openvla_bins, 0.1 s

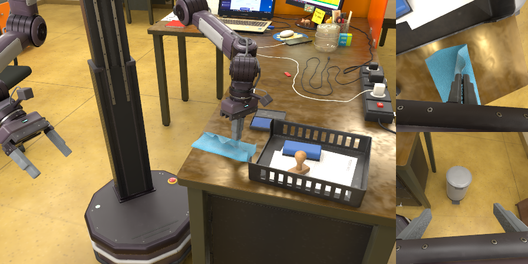R -348 69 835, 65 76 10, -25 34 -91, 110. L 117 10 1065, -4 88 47, -76 28 -58, 2. Camera 1403, -4 -84 -54

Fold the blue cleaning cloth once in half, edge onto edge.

128 128 128 128 128 128 255 137 126 136 126 135 137 3
